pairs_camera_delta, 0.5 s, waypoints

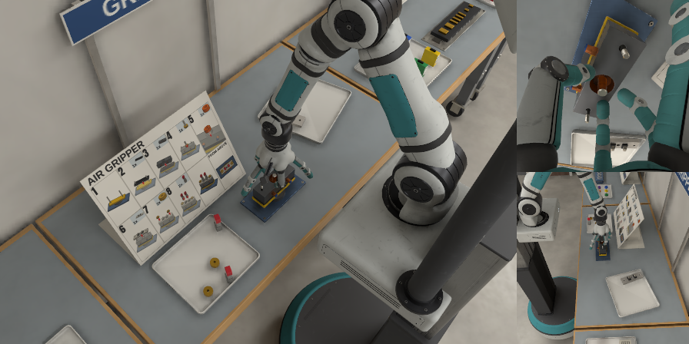R 45 10 1369, -1 56 83, -30 -79 53, 40, tips 0 -28 146, 98 -32 140, 16 23 146, -16 23 147, -97 -32 141. Base. Camera 1217, 1 -58 -81

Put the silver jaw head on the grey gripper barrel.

position x=+10 y=-65 z=+17 rotation rx=-0.5 ry=+4.9 rz=+6.2 grip=+23 thumb thumb_x=+0 thumb_y=-11 thumb_z=+0 index index_x=+14 index_y=-5 index_z=-11 middle middle_x=+7 middle_y=+9 middle_z=+0 ring ring_x=-7 ring_y=+10 ring_z=+0 little little_x=-14 little_y=-5 little_z=-11 | base forward=+0 left=+0 turn_left=+0.0
